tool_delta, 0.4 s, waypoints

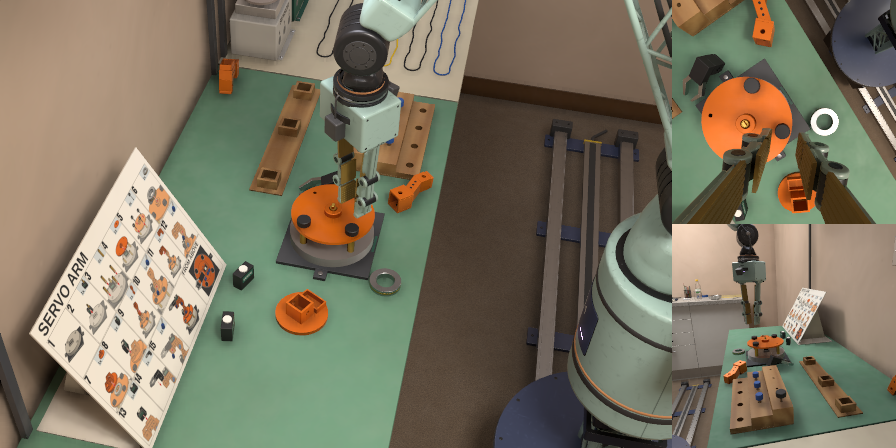R 76 1169 1245, 1 100 1, 60 0 -80, 35. Base. Camera 1339, 3 71 71, 100 -4 0

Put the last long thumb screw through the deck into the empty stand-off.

R501500501501500500500 B500465500
